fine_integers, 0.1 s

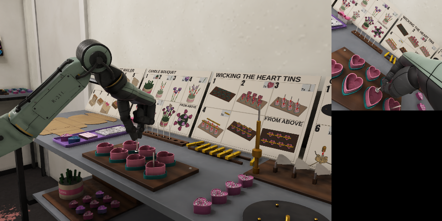R 469 -106 110, 7 0 -100, 100 0 7, 0, tips 20 48 149, 22 65 150, 8 53 79, -13 50 69. Base. Camera -26 -736 329, 68 71 -19, 72 -70 0
46945,-10551,11050,21850,21868,846,0,1951,4804,14876,2224,6544,15038,827,5284,7851,-1326,4976,6929,0,0,0

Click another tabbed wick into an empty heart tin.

45864,-10970,9693,21892,21893,741,55,2043,5461,14687,2322,5891,14832,827,5230,7875,-1322,4957,6962,-12,1,-1
